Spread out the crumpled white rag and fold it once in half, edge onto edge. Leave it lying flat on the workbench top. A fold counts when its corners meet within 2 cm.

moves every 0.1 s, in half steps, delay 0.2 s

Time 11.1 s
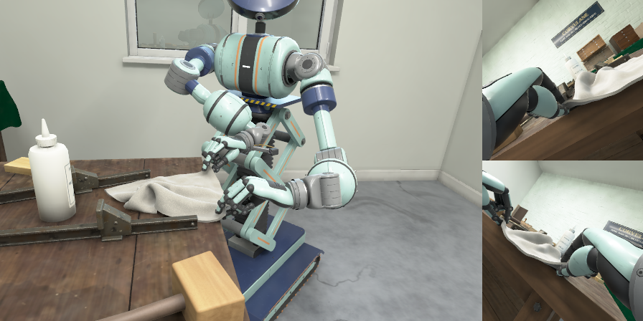C522 R485593459451568446454427450000t516549624i516570625m506544574r490540566e456542533 L497594405428568484566573514000t518452624i518437626m506457571r490460563e575593489

Rt500496501r501500500 Lm500500497
Ri500495500 Lm500500497r500499497
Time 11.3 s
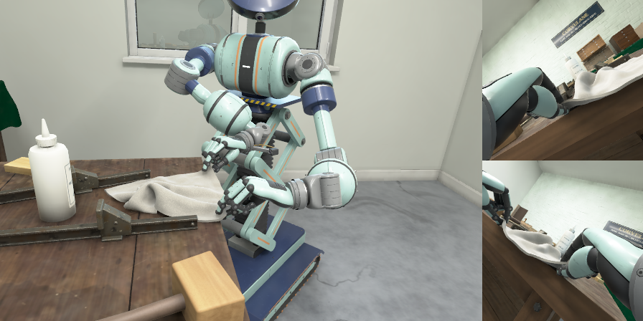C522 R485593458451568446454427450000t515548624i515571625m506544574r490540567e456542533 L497594405428568484566573514000t516452624i515437625m506456570r490460562e575593489

Ri500493500 L501496502m500500497
R501498502t500497500 Lm500500497r500499497
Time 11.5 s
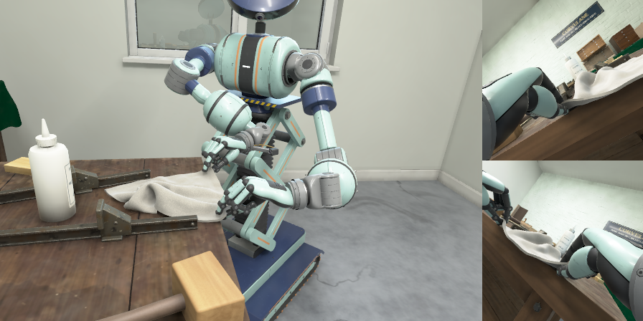C522 R485593458451568446454427450000t515546624i515568626m506543574r491540566e456542533 L497594405428568484566573514000t516452624i515437625m506456568r490459560e575593489

Ri501494500r499500500 Lm500500497
Ri501493500 Lm500500497r500499498
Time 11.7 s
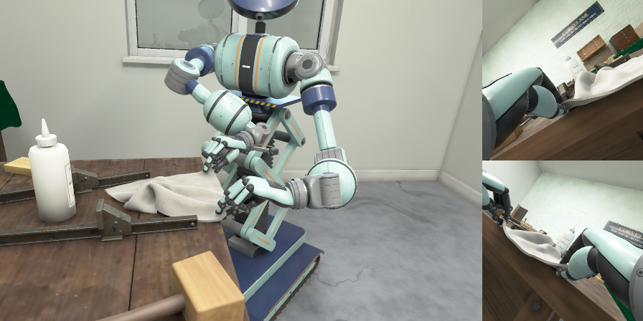C522 R485593458451568446454427450000t515544625i515564626m506544574r491540566e456542533 L497593404428568484566573514000t516452624i515437625m506456566r490459558e574593489

Rt500498500i501493500 Lm500499498
Ri501493499 Lm500499498r500499499
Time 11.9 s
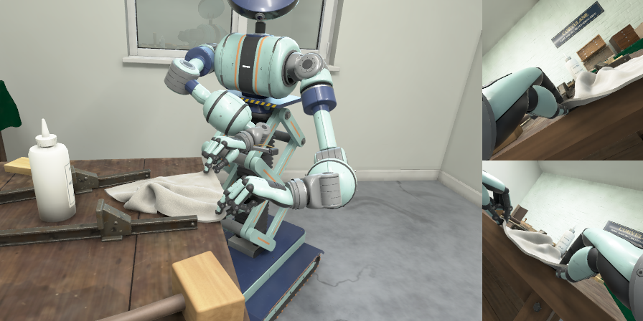C522 R485593458451568446454427450000t515543624i516561626m506544574r490540566e456542533 L497593404428568484566573514000t516452624i515437625m506456564r490458557e574593489

Ri501492499 Lr500499499
Ri501493499
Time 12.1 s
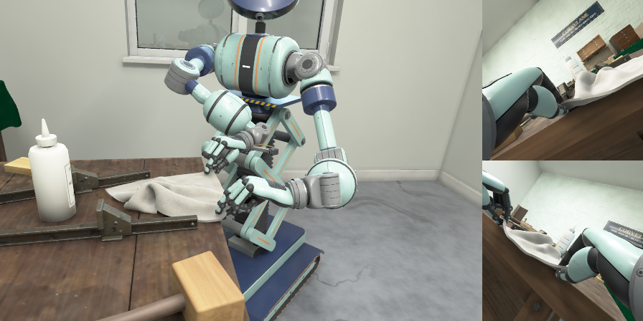C522 R485593458451568446454427450000t515541625i516557626m506544574r490540566e456542533 L497593404428568484566573514000t516452624i515437625m506455563r490458556e574593489

Ri501493499
Ri501492498
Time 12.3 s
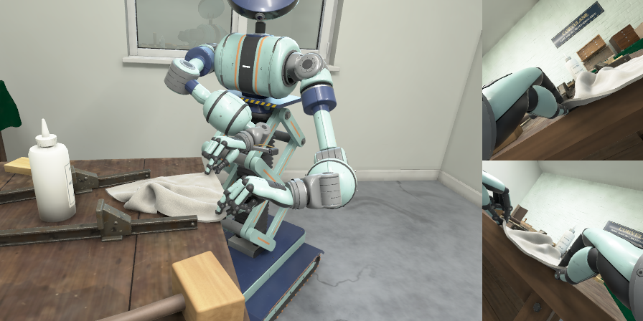C522 R485593458451568446454427450000t515539625i516555626m506544574r490540566e456542533 L497593404428568484566573514000t516452624i515437625m506455563r490457556e574593489

Rt501515495i502485495m500500499r500500499
Rt503529488i505473487m500500497r500500497
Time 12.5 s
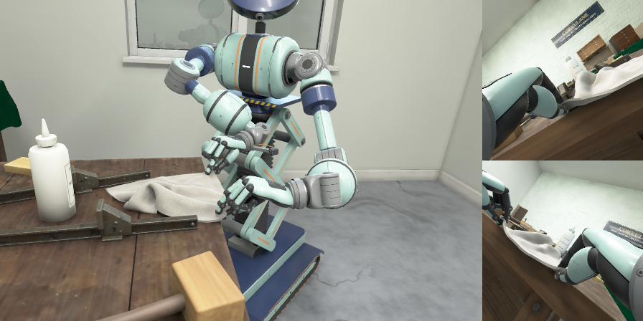C522 R485593458451568446454427450000t515538625i516554626m506544574r490540566e456542533 L497593404428568484566573514000t516452624i515437625m506455563r490457556e574593489

Rt505539480i508464479
Rt504538480m500500497r500500497
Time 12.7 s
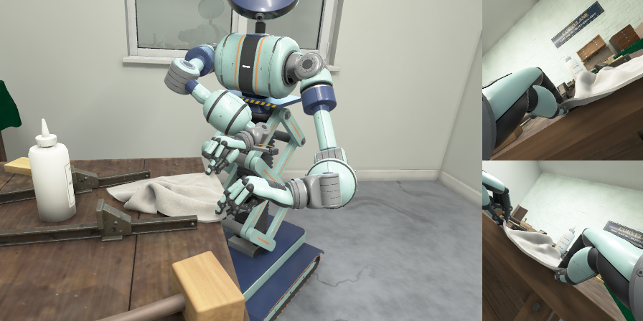C522 R485593458451568446454427450000t516538625i516553626m506544573r490540565e456542533 L497593404428568484566573514000t516452624i515437625m506455563r490457556e574593489

Rm500500497r500500497
Rm500500497
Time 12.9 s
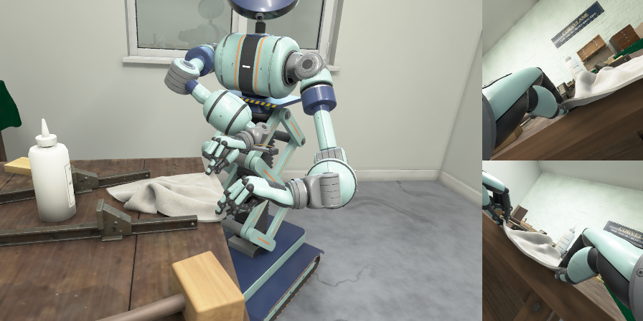C522 R485593458451568446454427450000t515539625i516553626m506544571r490540563e456542533 L497593404428568484566573514000t516452624i515437625m506455563r490457556e574593489

Rm500500497r500501497
Rm500500497r500501497
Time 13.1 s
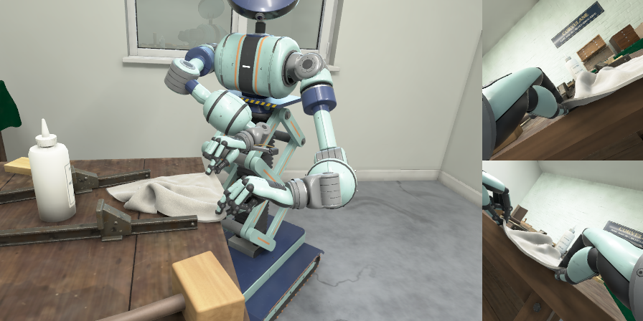C522 R485593458451568446454427450000t515539625i516553626m506544569r490540561e456542533 L497593404428568484566573514000t516452624i515437625m506455563r490457556e574593489

Rm500500497
Rm500500497r500501497
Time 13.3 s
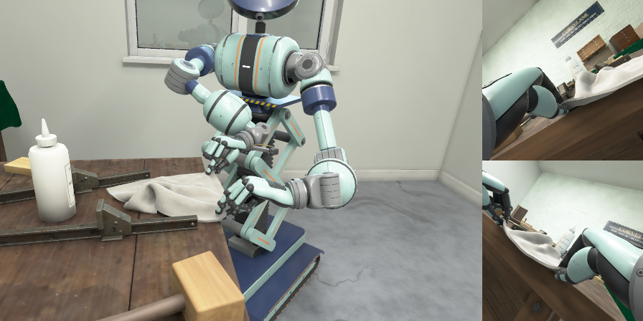C522 R485593458451568446454427450000t515539625i516553626m506544567r490541559e456542533 L497593404428568484566573514000t516452624i515437625m506455563r490457556e574593489

hold
Rm500501498r500501498
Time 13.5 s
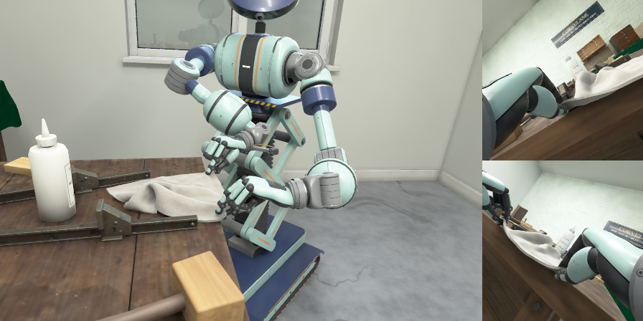C522 R485593458451568446454427450000t515539625i516553626m506544564r490542557e456542533 L497593404428568484566573514000t516452624i515437625m506455563r490457556e574593489

Rr500501499
hold
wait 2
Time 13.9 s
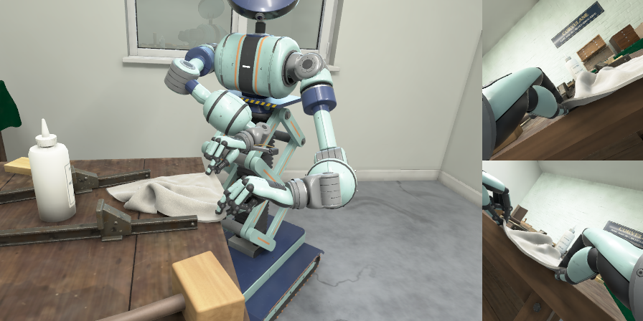C522 R485593458451568446454427450000t515539625i516553626m506545563r490543556e456542533 L497593404428568484566573514000t516452624i515437625m506455563r490457556e574593489

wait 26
R499490504499500498500 L502488506501500498500
R500478508500500494500 L500476508500498494500
R499458513501502487500e469494506 L501456510501498489500
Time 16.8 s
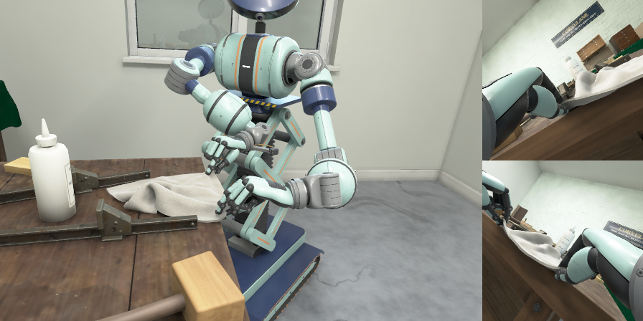C522 R485593459451568446454427450000t515539625i516553626m506545563r490543556e455541533 L497593405428568484566573514000t516452624i515437625m506455563r490457556e575593488

R498442515501502481500e457498509 L502440514504500484500
R499428519502502475500e448494514 L503424518505500480500
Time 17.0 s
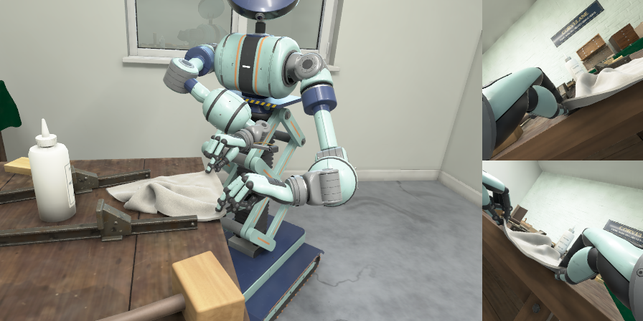C522 R485590459453570446451429450000t515539625i516553626m506545563r490543556e453540533 L497591405430570484568571515000t516452624i515437625m506455563r490457556e576592488

R500416523503502470500e450480513 L504416522504500476500
R503410526502502468500e456472513 L504408524506500474500e497464472
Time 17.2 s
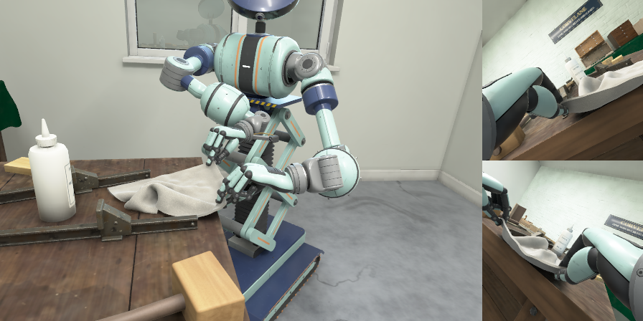C522 R485584461458574447445433449000t515539625i516553626m506545563r490543556e448539534 L497584407435575486573567516000t516452624i515437625m506455563r490457556e579588485

R503410528502502468500e460460512 L505410526508500473500e500432451
R503408528502502468500e467434515 L504404524508500473500
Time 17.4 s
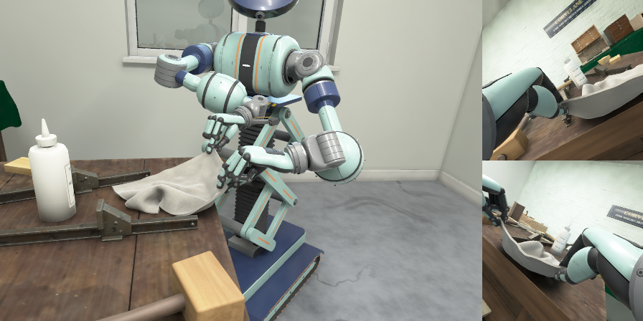C522 R485575463467579448438441449000t515539625i516553626m506545563r490543556e443535536 L498575409442581487579559517000t516452624i515437625m506455563r490457556e581583481

R503406528504502468500t505538480e468410521 L508404523505500472500
R505410528504502468500e474408525 L507410525506500474500
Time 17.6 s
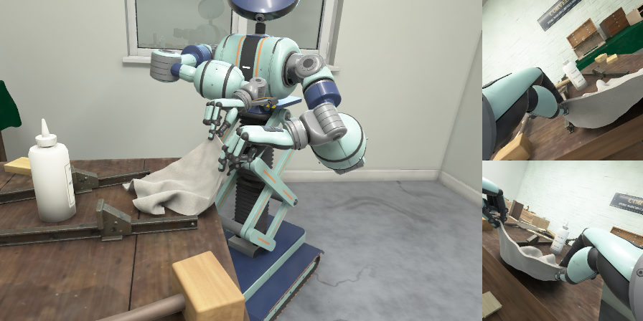C522 R485566466476583449431449449000t515539625i516553626m506545563r490543556e440528537 L498566411451586489584550519000t516452624i515438625m506455563r490457556e583574477

R506408523504504468500e477406531 L508406523506500474500
R507408521502504468500e482408536 L507406521506502476500
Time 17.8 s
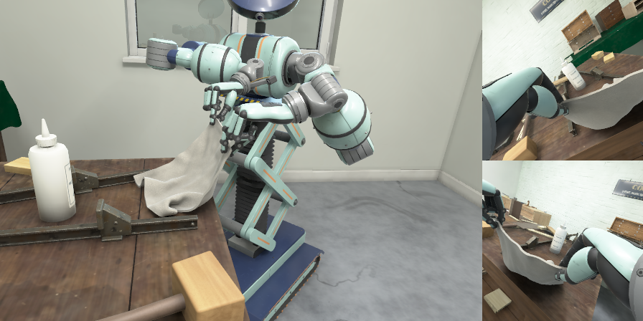C522 R486556469486586450425458449000t515539625i516552626m506545563r490543556e437517540 L499556413460591491589541520000t516452624i515438625m506455562r490457556e582566472

R509406520503502470500e484410541 L511406518506500476500
R511412520503500472500e486422543 L511410518505500478500
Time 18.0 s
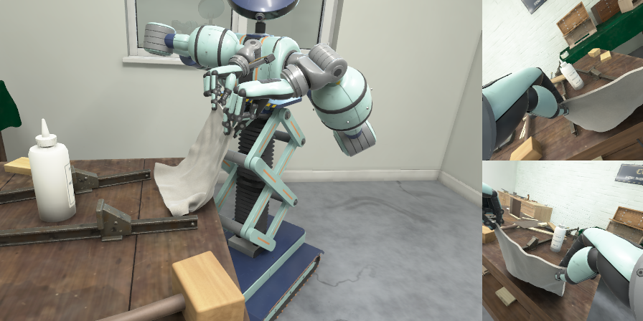C522 R487547471495587451420468450000t515539625i516552626m506545563r490543556e436506543 L500546415469595493593532521000t516452624i515438625m506455562r490457556e579557469

R509416518504502474500e487444536 L508414516505500480500
R508436514503502479500 L507436513504500484500
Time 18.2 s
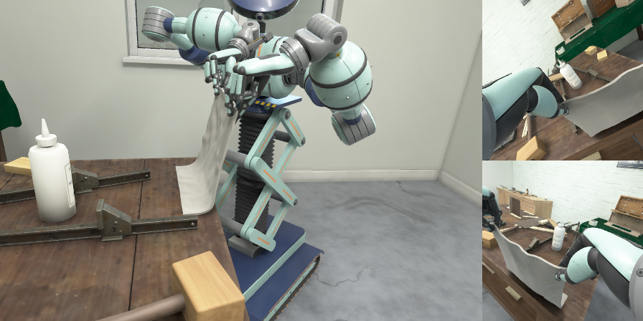C522 R488537473504588452416477450000t514539625i516552626m506545563r490543556e435496548 L501537417477597495595523521000t516452624i515438625m506455562r490457556e575548466

R504458509503500487500 L504458509501500489500
R503482503500500494500 L503482505500500494500
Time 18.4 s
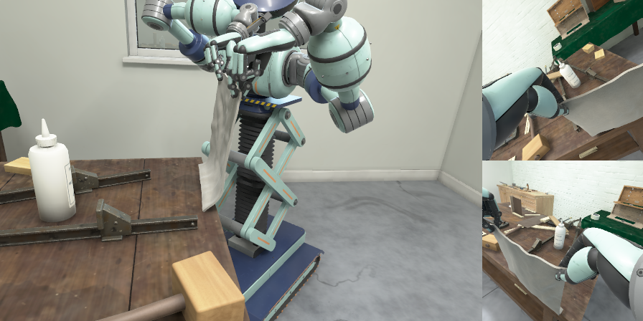C522 R490529475512587453414485451000t514540625i517552626m506545563r490543556e435492551 L502528418484599497596516522000t516452624i515438625m506455562r490457556e571541465

R502494501
hold
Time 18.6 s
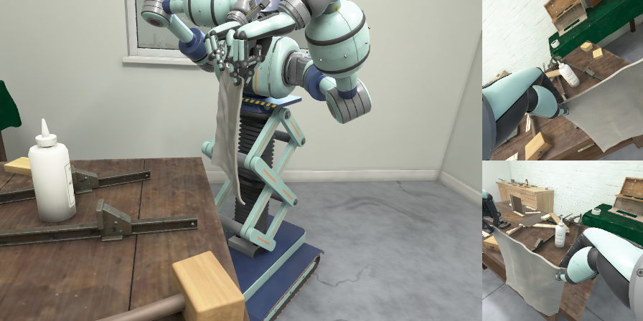C522 R490525475516587453414489451000t514540625i517552626m506545563r490543556e434492552 L503525419488599497597513522000t516452624i515438625m506455562r490457556e570538465

L501498504
hold
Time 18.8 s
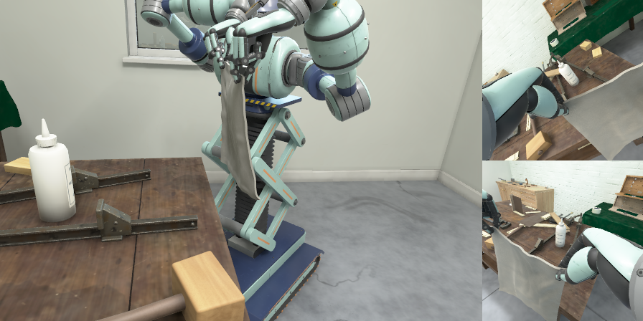C522 R490525475516587453414489451000t514540625i517552626m506545563r490543556e434492552 L503525419488599497597512522000t516452624i515438625m506455562r490457556e570538465

hold
hold
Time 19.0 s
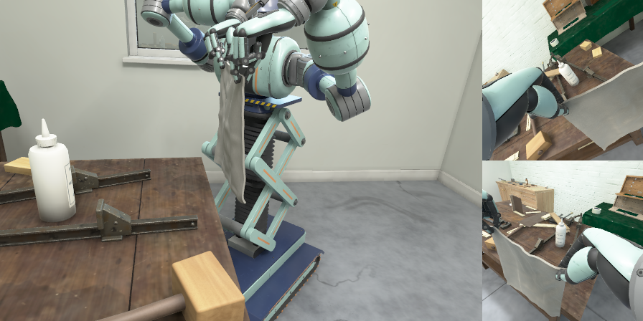C522 R490525475516587453414489451000t514540625i517552626m506545563r490543556e434492552 L503525419488599497597512522000t516452624i515438625m506455562r490457556e570538465

hold
L501500504
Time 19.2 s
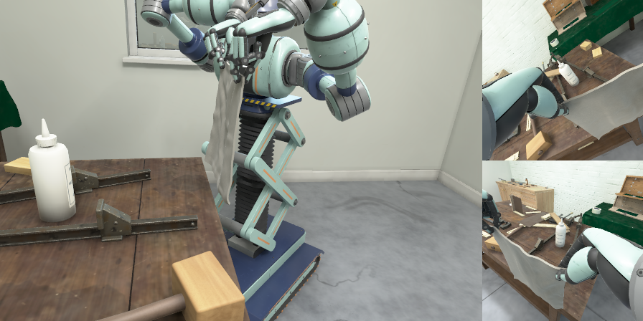C522 R490525475516587453414489451000t514540625i517552626m506545563r490543556e434492552 L503525419488599497597512522000t516452624i515438625m506455562r490457556e570538465

hold
hold
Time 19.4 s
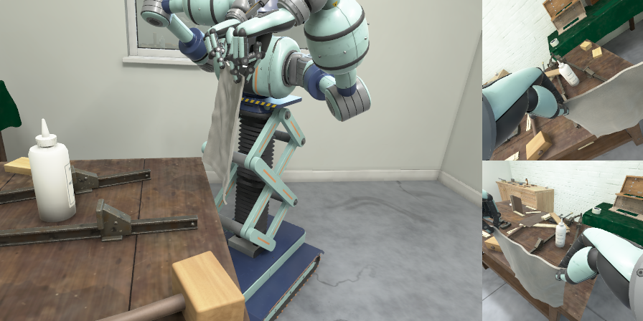C522 R490525475516587453414489451000t514540625i517552626m506545563r490543556e434492552 L503525419488599497597512522000t516452624i515438625m506455562r490457556e570538465

hold
hold
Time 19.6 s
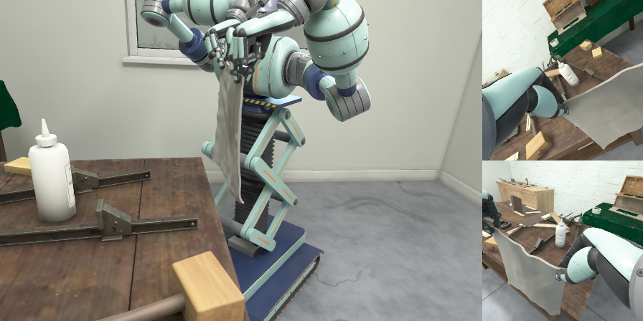C522 R490525475516587453414489451000t514540625i517552626m506545563r490543556e434492552 L503525419488599497597512522000t516452624i515438625m506455562r490457556e570538465

hold
hold
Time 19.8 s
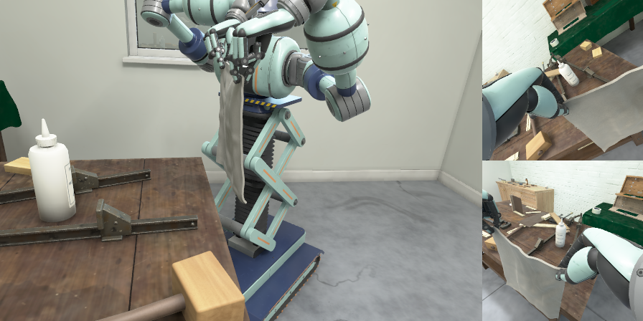C522 R490525475516587453414489451000t514540625i517552626m506545563r490543556e434492552 L503525419488599497597512522000t516452624i515438625m506455562r490457556e570538465

hold
hold
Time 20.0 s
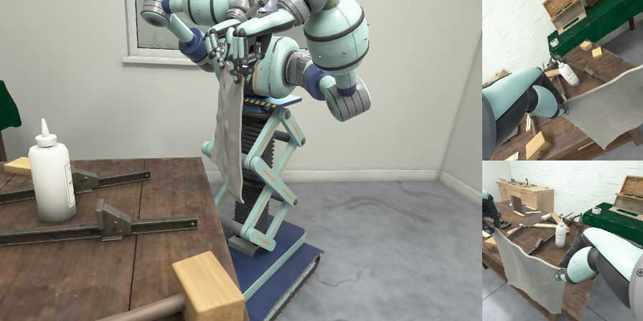C522 R490525475516587453414489451000t514540625i517552626m506545563r490543556e434492552 L503525419488599497597512522000t516452624i515438625m506455562r490457556e570538465

hold
hold
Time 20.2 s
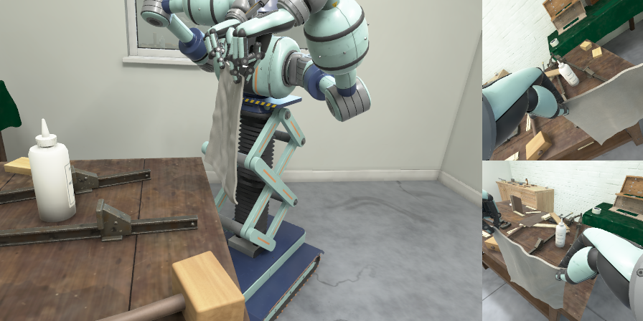C522 R490525475516587453414489451000t514540625i517552626m506545563r490543556e434492552 L503525419488599497597512522000t516452624i515438625m506455562r490457556e570538465

hold
hold
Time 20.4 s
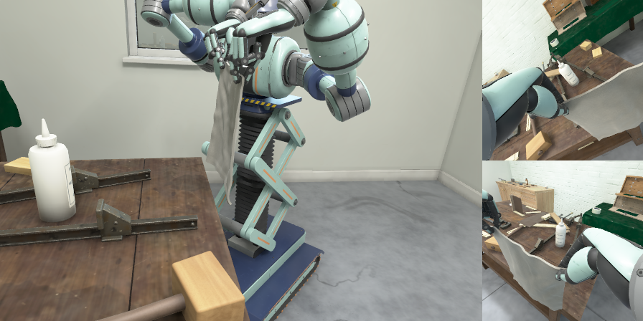C522 R490525475516587453414489451000t514540625i517552626m506545563r490543556e434492552 L503525419488599497597512522000t516452624i515438625m506455562r490457556e570538465

hold
hold
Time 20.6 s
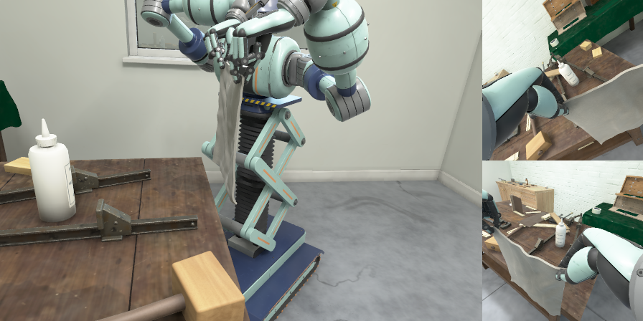C522 R490525475516587453414489451000t514540625i517552626m506545563r490543556e434492552 L503525419488599497597512522000t516452624i515438625m506455562r490457556e570538465

hold
hold
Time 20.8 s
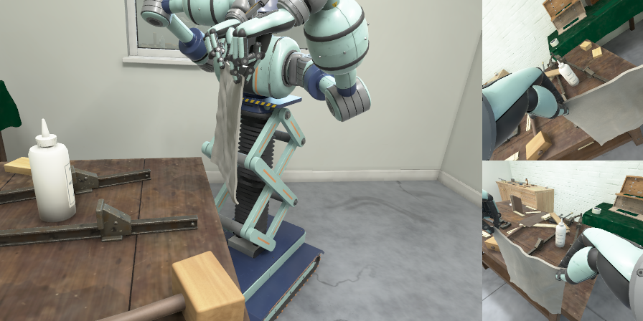C522 R490525475516587453414489451000t514540625i517552626m506545563r490543556e434492552 L503525419488599497597512522000t516452624i515438625m506455562r490457556e570538465

hold
hold
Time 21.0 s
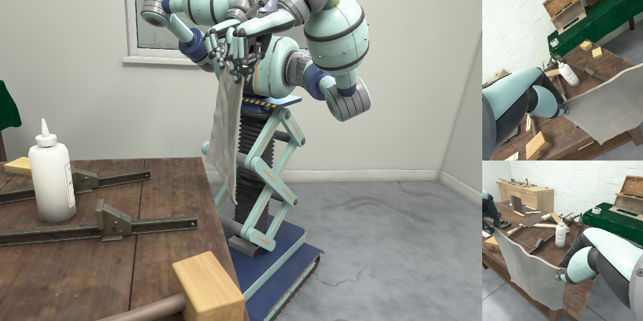C522 R490525475516587453414489451000t514540625i517552626m506545563r490543556e434492552 L503525419488599497597512522000t516452624i515438625m506455562r490457556e570538465

R501508502 L501508502
R498520501 L498518499
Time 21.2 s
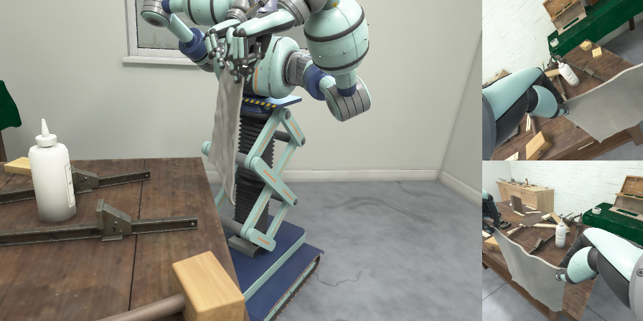C522 R490525475516587453414489451000t514540625i517552626m506545563r490543556e434492552 L503525419488599497597512522000t516452624i515438625m506455562r490457556e570538465

R487530499 L490528494501500502500
R477532498 L480534493
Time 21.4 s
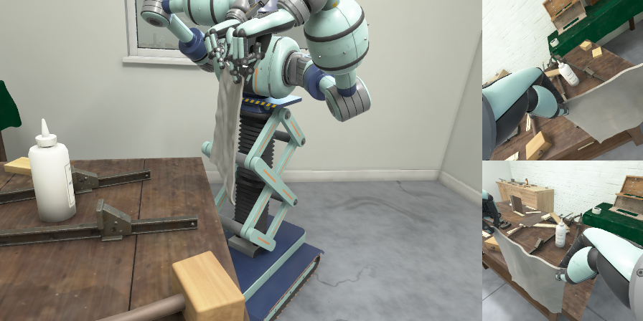C522 R490527475516587453414489451000t514540625i517552626m506545563r490543556e434493551 L503526419488599497597512522000t516452624i515438625m506455562r490457556e570540465

R459526494501502502500 L463528491499500504500
R444514490499504502500 L450518490498500507500
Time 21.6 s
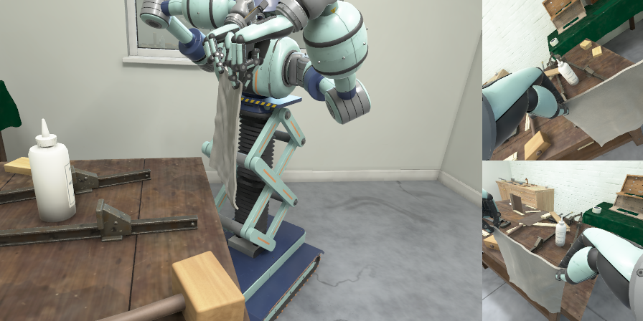C522 R488530475516587453414489451000t514540625i517552626m506545563r490543556e431495552 L501530418487599497597513522000t516452624i515438625m506455562r490457556e570542465

R433508488499504502500 L442510490498500507500
R431506489499504504500 L439510489498500509500
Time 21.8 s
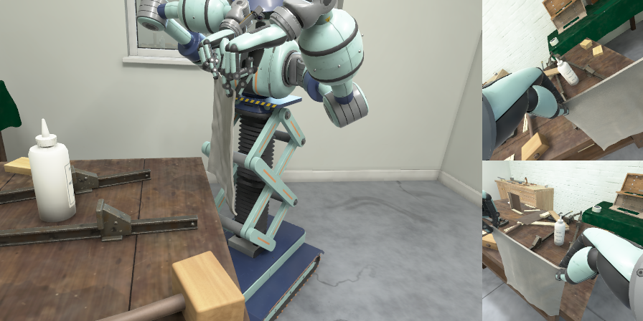C522 R483533473515587453413488452000t514540625i517552626m506545563r490543556e428496553 L496533416486599497597514522000t516452624i515438625m506455562r490457556e567543465

R433514488497504505500 L437516489496500509500
R435524488497504505500 L439526489496500509500
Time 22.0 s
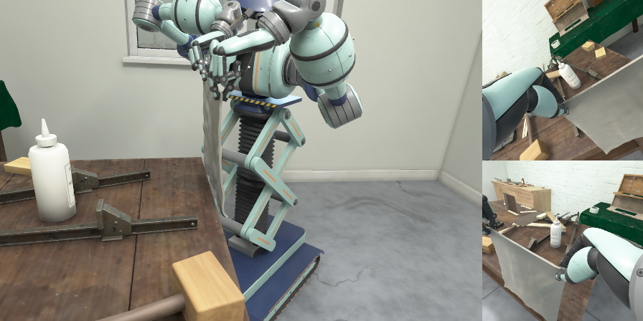C522 R475534472513587452413487453000t514540625i517552626m506545563r490543556e424497555 L490534415484599497596517521000t516452624i515438625m506455562r490457556e563543465

R435536488497504505500 L439536489497500511500
R437542487497504505500 L437544489497500511500
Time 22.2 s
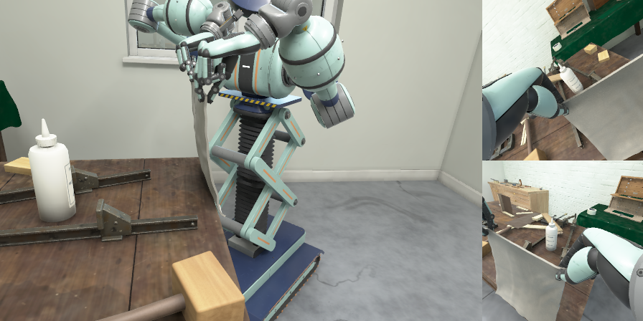C522 R468536470511587451412485454000t514540625i517552626m506545563r490543556e420499557 L483536413480598495596520521000t516452624i515438625m506455562r490457556e559544465

R437546489497504505500 L437548487497500511500
R437544489497504505500 L437548489497500511500
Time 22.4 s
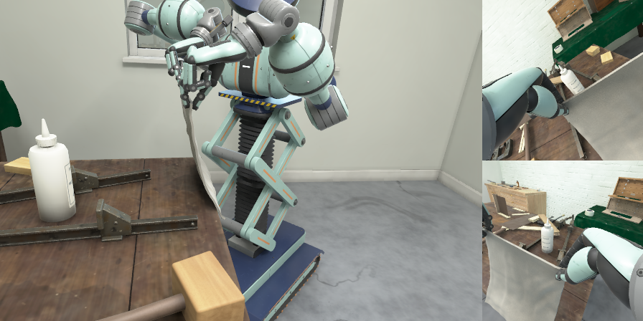C522 R461540469509586450412483456000t514540625i517552626m506545563r490543556e416502559 L476540412477597495595524521000t516452624i515438625m506455562r490457556e555547466

R437546489497506505500 L437548489499498511500
R437546489497506505500 L437546489497498511500
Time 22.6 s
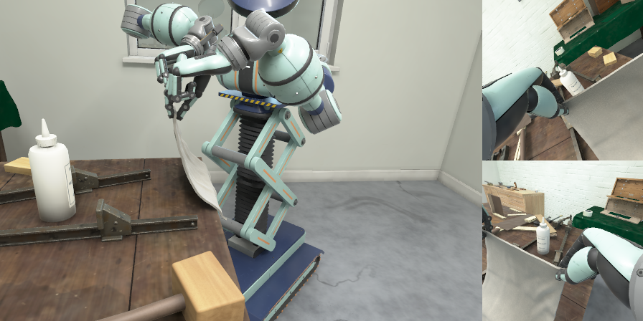C522 R454545467506586449412481457000t514540625i517552626m506545563r490543556e413505560 L469546410473596494594528520000t516452624i515438625m506455562r490457556e552550467

R439546489498504507500 L437548489497500511500
R439546489498504507500 L440550491497500511500
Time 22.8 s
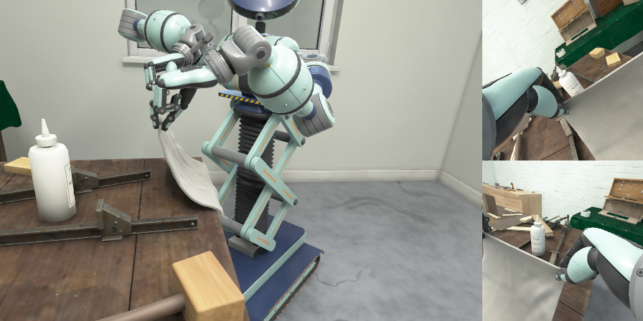C522 R447550465504586448411479459000t514540625i517552626m506545563r490543556e410509562 L462551409469595493593531521000t516452624i515438625m506455562r490457556e547552468

R441550488497504505500 L445550494497500511500
R446554491497506505500 L451552494497500511500
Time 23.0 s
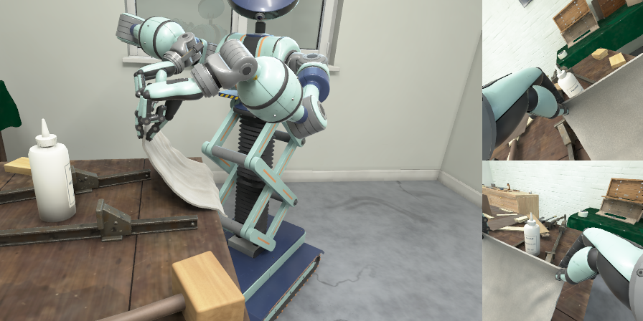C522 R440555464501585448411477460000t514540625i517552626m506545563r490543556e408512563 L455556407466594493592535520000t516452624i515438625m506455562r490457556e543554469

R450558492 L457558495499498511500
R455560493499504504500 L464560495499498511500
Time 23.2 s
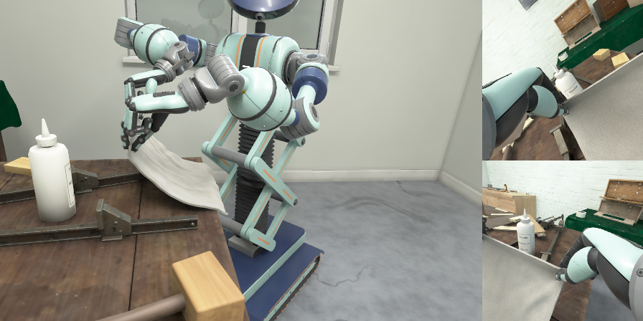C522 R434561462499585447411475462000t514540625i517552626m506545563r490543556e406515563 L448562406462592492590539519000t516452624i515438625m506455562r490457556e539556471

R457558493497504505500 L467558498496500509500
R463554493497504503500 L469552500496500509500
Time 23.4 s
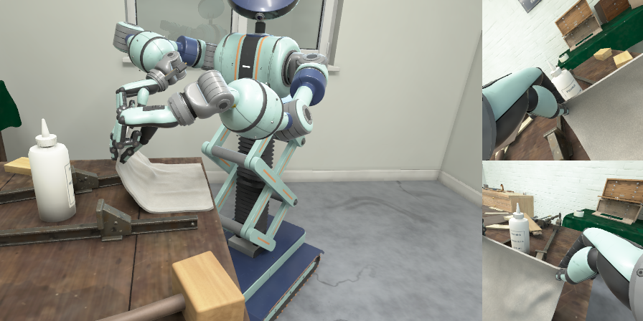C522 R428567461497585447411474464000t514540625i517552626m506545563r490543556e405519564 L443569405459591492589542520000t516452624i515438625m506455562r490457556e536558472

R472542497499504502500 L478540502
R484524500 L489522505499500504500
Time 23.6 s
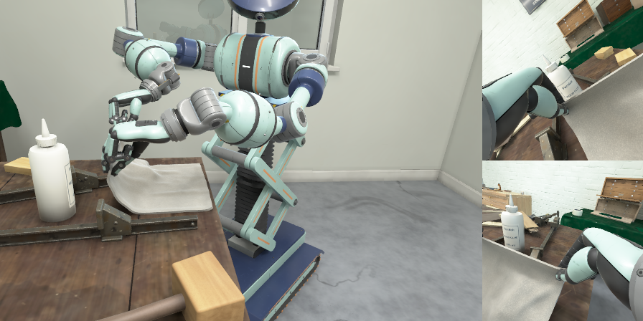C522 R424574460495584446411472465000t514540625i517552626m506545563r490543556e404523564 L439575404456589491587545519000t516452624i515438625m506455562r490457556e533559474

R503502503 L506498509
R520484507 L526482512500498500500
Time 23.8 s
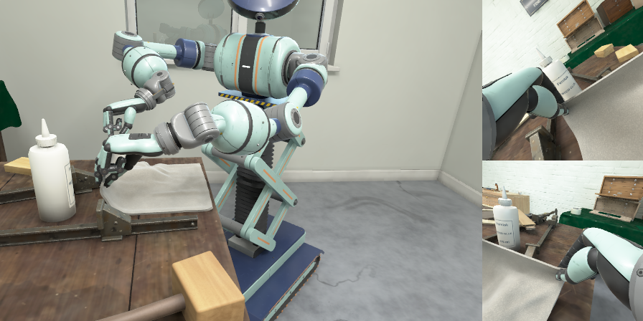C522 R421578460493584446410471466000t514540625i517552626m506545563r490543556e404525564 L436579403455589490587546519000t516452624i515438625m506455562r490457556e530558475

R542466510 L543466514499498496500
R559458514 L556456517500500494500
